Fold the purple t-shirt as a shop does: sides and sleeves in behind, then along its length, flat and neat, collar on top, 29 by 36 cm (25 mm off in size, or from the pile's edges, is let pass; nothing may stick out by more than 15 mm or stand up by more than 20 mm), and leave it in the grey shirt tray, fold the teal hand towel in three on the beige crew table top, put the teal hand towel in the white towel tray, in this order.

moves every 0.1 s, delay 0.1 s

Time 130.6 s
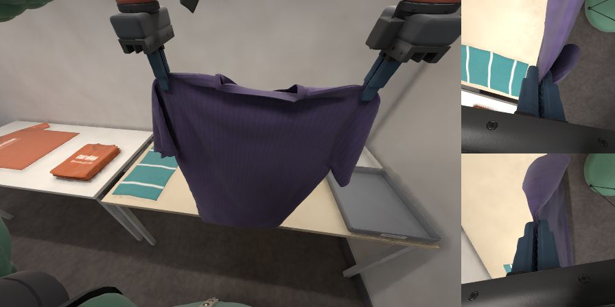C541 R570534329502599515486515402003e679522280 L465533343502599515485515402003e344514323

hold
hold
hold
hold
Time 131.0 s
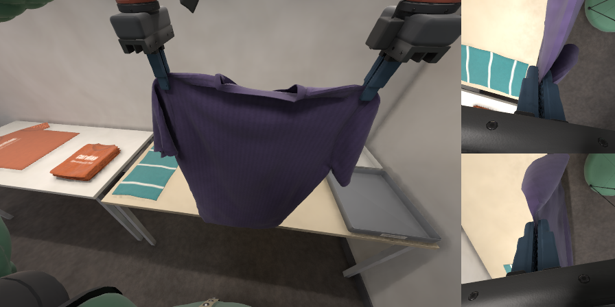C541 R570534329502599515486515402003e679522280 L465533343502599515485515402003e344514323

hold
hold
hold
hold
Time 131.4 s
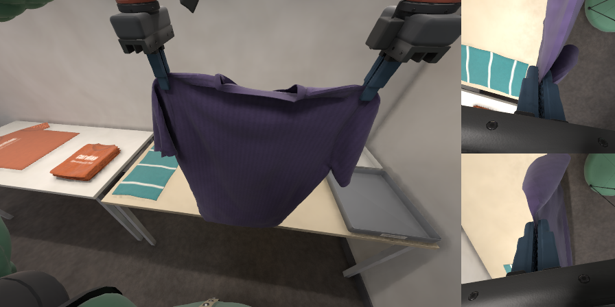C541 R570534329502599515486515402003e679522280 L465533343502599515485515402003e344514323

hold
hold
hold
hold
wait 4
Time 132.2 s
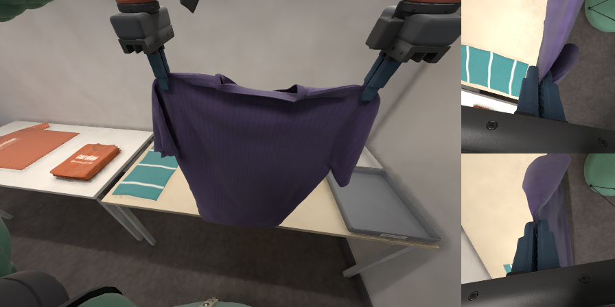C541 R570534329502599515486515402003e679522280 L465533343502599515485515402003e344514323

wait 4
R500501498 L500501498
R500505498499500500500e500502501 L500505498499500501500
R500510498 L499510498498500501500e501504503
R500514499498500501500 L499514499498500500500e500507503
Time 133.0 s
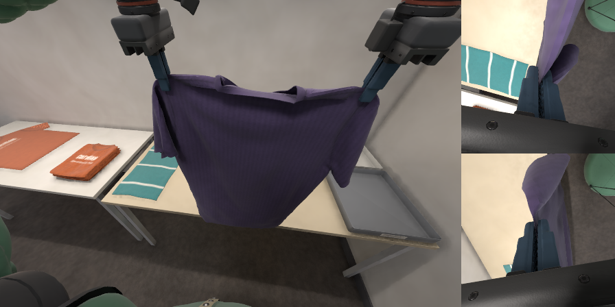C541 R570535328502599514486515402003e679522279 L465534343502599514485515402003e344514323

R500519499497500501500 L499519499497500500500e499510504
R500523499497500500500 L499523499497500500500
R500528498496500500500 L500528499497500501500
R500530498496500501500 L499530499496500501500
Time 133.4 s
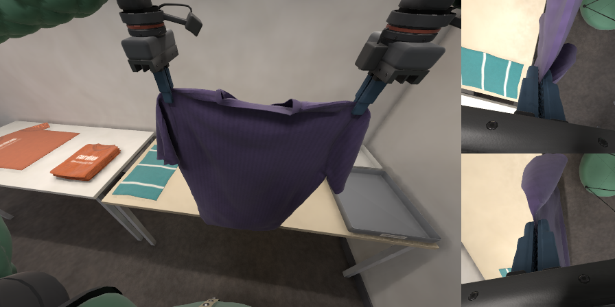C541 R570543329501599511486511402003e680526279 L465542343501599511485511402003e343517323

R501532499496500501500 L499532498496500501500
R501532499497500501500 L499532499496500500500e498516504
R500533499497500500500e502516502 L500533499497500500500e499515505
R500533499497500500500e502515502 L499533499497500500500e499517505
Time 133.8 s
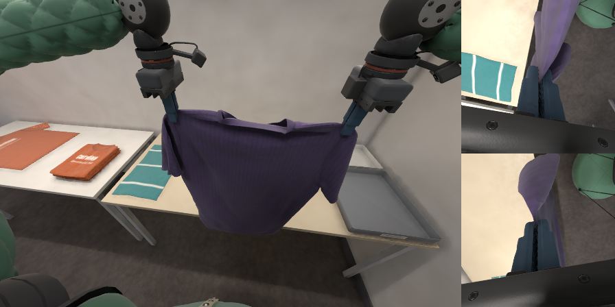C541 R570557329500600505486505401003e682533279 L465556343500600505485505401003e342523324

R500532499497500500500e502516503 L499533499497500500500e500517506
R500533500497500500500e503518503 L499534500
R500531501 L499530501499500500500
R501529501 L499529501499500500500
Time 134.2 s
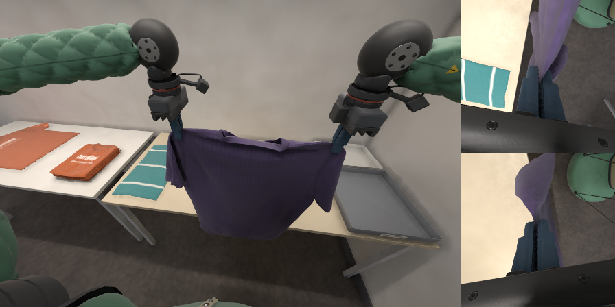C541 R570571329500600501486501401003e683538279 L464570344500600501485501401003e341529326

R501526502 L500526502
R501525505500500501500 L500525505
R501526508 L501525509
R502525512500500500500e498512506 L501525512e505511508
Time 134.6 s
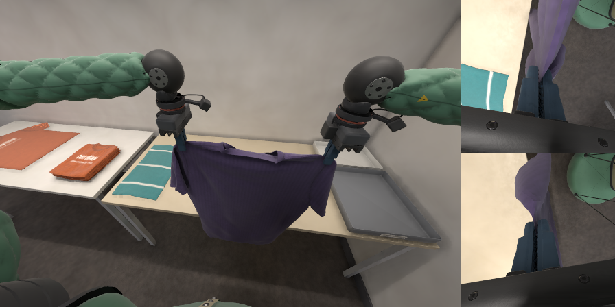C541 R571583331500600500486500401003e684544279 L464582346500600500485500401003e340535327

R502525516e497510508 L502526516e506510509
R502525519 L502525518
R503526520 L502525520
R503524522 L503524522
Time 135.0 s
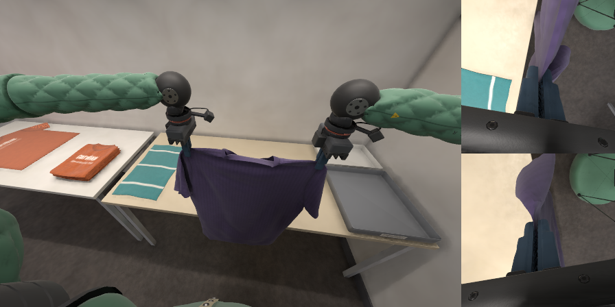C541 R572595338500600500486500401003e684549281 L465594352500600500485500401003e341540329

R503525523 L504525523
R503525525 L504525525
R503524525 L504525525
R503523525e493509513 L503523525e513509513
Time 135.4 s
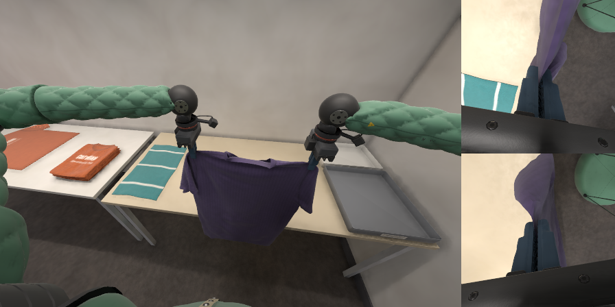C541 R573606347500600500486500401003e682555284 L467605362500600500485500401003e344545333

R504523525 L503523525e513507513
R503522524 L503522524
R503521522 L503521522
R503521521 L503520521
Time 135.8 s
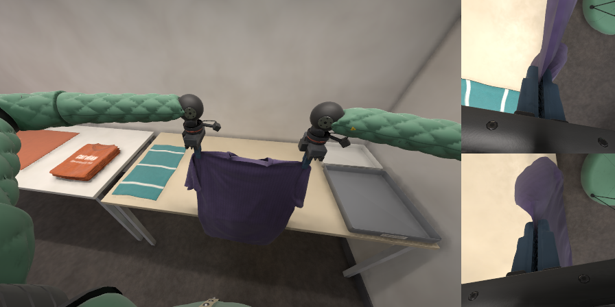C541 R574616358500600500486500401003e680558288 L468615373500600500485500401003e348548337

R503520521 L503520521
R502520520 L503521520
R503520521 L503521521
R503521522 L503521522
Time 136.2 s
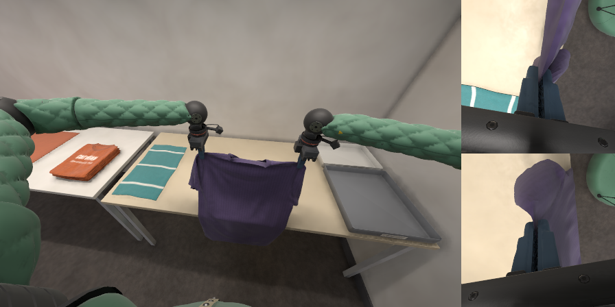C541 R576625367500600500486500401003e677562292 L470624382500600500485500401003e351553340

R503523523 L503522523e517511514
R503522523e488509517 L503522523e517509514
R503523524 L503523524
R503521524 L503521523
